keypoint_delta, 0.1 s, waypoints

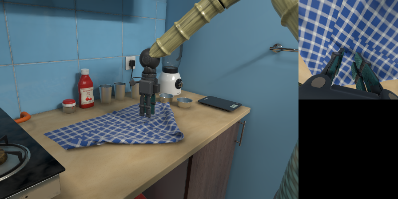R 8 345 867, 0 100 0, 40 0 92, 31. Camera 1233, 2 32 95, 100 -5 0

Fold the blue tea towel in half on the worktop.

R489503509496500504504499499
